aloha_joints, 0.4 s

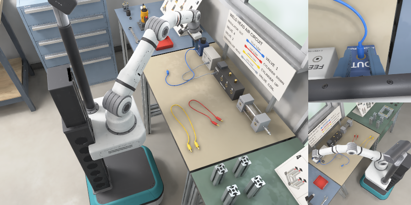R joints -35 49 63 -7 60 36, 661 393 75, 18 0 -98, -3 100 0, 28. Torso joints 432. Base. Camera -8 -802 1059, 20 62 -76, 95 -32 -1
[-0.611, 0.854, 1.095, -0.116, 1.047, 0.633, 0.25, 0.432, 0.000, 0.000, 0.000]

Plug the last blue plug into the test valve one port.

[-0.616, 0.570, 1.539, -0.041, 0.854, 0.178, 0.25, 0.432, 0.000, 0.000, 0.000]
